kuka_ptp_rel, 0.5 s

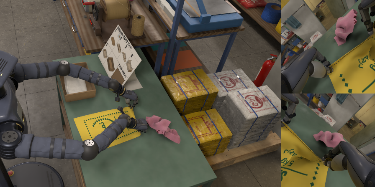R joints 82 20 -101 60 54 -40 56, 750 -110 866, 13 4 -99, 99 9 14, 0, tips 15 41 125, 27 48 125, 5 48 124, -10 43 56, -22 42 51. L joints 76 15 -88 49 61 -38 31, 768 82 866, 12 -6 -99, -96 26 -14, 0, tips 17 -39 125, 18 -49 125, 8 -48 125, -11 -43 56, -22 -41 51. Torso joints 677. Base. Camera 226 -1038 2270, 32 62 -72, 93 -36 11

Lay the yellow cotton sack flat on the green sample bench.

R: PTP_REL {A1 -0.76, A2 0.08, A3 0.35, A4 -0.41, A5 -3.58, A6 1.00, A7 3.64}
R: GRIP(43.5)
R: SET_thumb({thumb_x -2.5, thumb_y -48.9, thumb_z 9.6})
R: SET_index({index_x 4.6, index_y 39.4, index_z 5.4})
R: SET_middle({middle_x 0.7, middle_y 35.8, middle_z 5.3})
R: SET_ring({ring_x 0.3, ring_y -2.6, ring_z 10.7})
R: SET_little({little_x 0.3, little_y -1.4, little_z 6.3})
L: PTP_REL {A1 0.03, A2 0.18, A3 -0.04, A4 0.37, A5 -0.19, A6 -0.06, A7 0.29}
